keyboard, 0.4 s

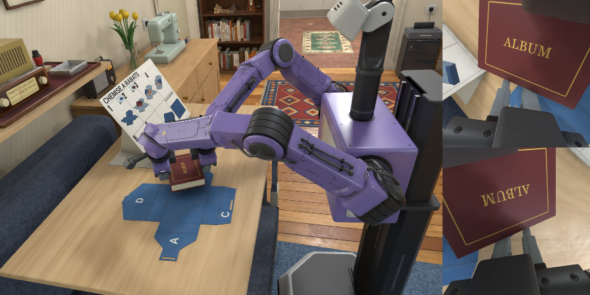R -99 632 883, -12 88 45, -23 -47 85, 22. L -233 628 847, -12 88 45, 22 47 -85, 22. Base. Camera 685, -4 54 84, 100 7 0

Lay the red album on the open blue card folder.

L> x1 B 1 0 1.0
